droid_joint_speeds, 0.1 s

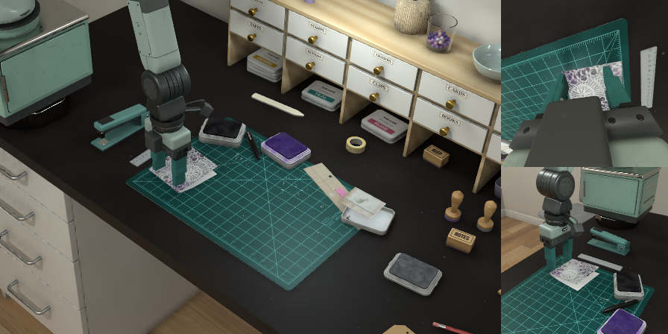R joints -12 54 -7 108 18 18 88, 449 25 43, 0 0 -100, -99 11 0, 57. Camera 1435 -907 1180, -49 60 -64, 75 66 4

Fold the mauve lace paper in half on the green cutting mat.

[-0.05, -0.06, 0.00, 0.13, 0.06, -0.07, 0.07, 0.47]
